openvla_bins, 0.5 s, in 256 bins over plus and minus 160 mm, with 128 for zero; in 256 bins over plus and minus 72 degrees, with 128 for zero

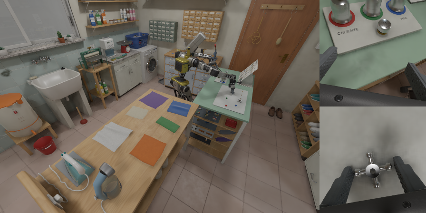R 939 -188 1720, 28 80 53, -30 60 -75, 65. L 867 -598 2104, 33 93 -15, -90 27 -34, 110. Base. Camera 1797, 1 -78 -63

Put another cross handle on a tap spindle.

128 128 128 128 128 128 124 128 128 128 128 128 128 255 128 128 128
